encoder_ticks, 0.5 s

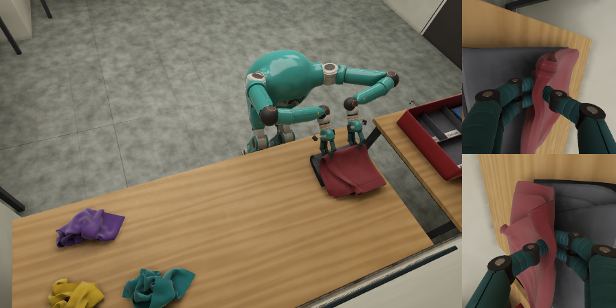R joints 138 43 -86 111 56 -83 -84, 590 42 888, 75 10 -65, -65 -8 -76, 3, tips 0 4 142, 12 24 145, -12 24 145. L joints 132 84 -85 134 55 -81 -88, 570 214 891, 75 9 -66, 65 8 75, 2, tips 0 9 143, 12 -9 145, -12 -9 145. Torso joints 279. Base. Camera 1221 -787 2130, -51 22 -83, 27 96 8
3616,2542,1072,3307,2680,1109,1087,3,0,4,142,12,24,145,-12,24,145,3545,3008,1082,3573,2679,1125,1044,2,0,9,143,12,-9,145,-12,-9,145,279,0,0,2048

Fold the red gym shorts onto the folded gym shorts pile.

3592,2531,1048,3391,2612,1066,1178,0,0,25,127,12,6,139,-12,4,138,3500,3001,1063,3671,2580,1073,1145,0,0,-13,131,12,10,136,-12,8,136,279,0,0,2048
